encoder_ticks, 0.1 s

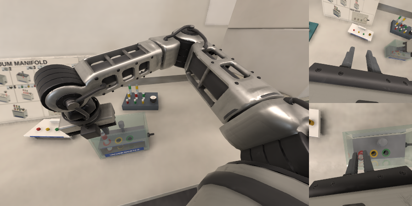R joints 109 20 -97 116 -93 89 112, 389 -37 115, 33 -10 -94, -28 -96 0, 15. L joints 94 93 -58 139 -84 66 27, 373 254 260, 71 -34 -62, -43 -90 0, 32. Torso joints 404. Base. Head -35 36. Camera 111 -51 393, 66 -47 -59, -58 -82 0
3284,2271,942,3368,989,3061,3319,15,3119,3106,1386,3634,1088,2797,2358,32,404,0,0,2048,1646,2460

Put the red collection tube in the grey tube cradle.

3283,2273,943,3366,992,3060,3317,30,3119,3106,1386,3634,1089,2796,2358,32,404,0,0,2048,1646,2460
